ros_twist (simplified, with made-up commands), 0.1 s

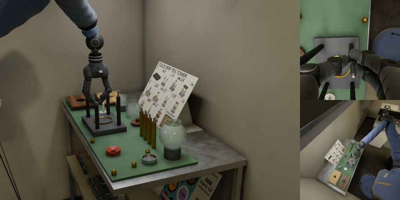R 617 -147 173, 0 0 -100, -100 -9 0, 1, tips 0 -13 176, 15 8 176, -15 14 177. Base. Camera 482 -1605 643, 24 92 -31, 97 -25 1

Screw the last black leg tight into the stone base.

twist: {linear: {x: 0.003, y: -0.003, z: 0.001}, angular: {x: 0.01, y: 0.00, z: -0.76}}
gripper: {position: 0.000}
thumb: {thumb_x: 0.000, thumb_y: 0.000, thumb_z: 0.000}
index: {index_x: 0.000, index_y: 0.000, index_z: 0.000}
middle: {middle_x: 0.000, middle_y: 0.000, middle_z: 0.000}
cmd_vel: {linear: {x: 0.000, y: 0.000}, angular: {z: 0.00}}
